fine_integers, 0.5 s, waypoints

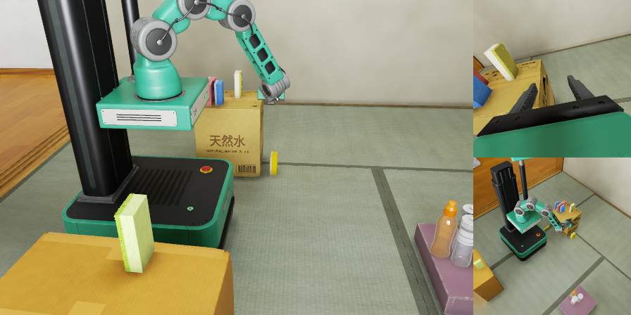R 382 538 410, -4 91 -42, 100 5 0, 74. Camera 472 -1168 995, -13 88 -46, 99 13 -3
38196,53779,41014,-14760,-15440,-9451,7389

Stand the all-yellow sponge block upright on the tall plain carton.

41080,50844,22968,-14466,-15204,-9756,7389
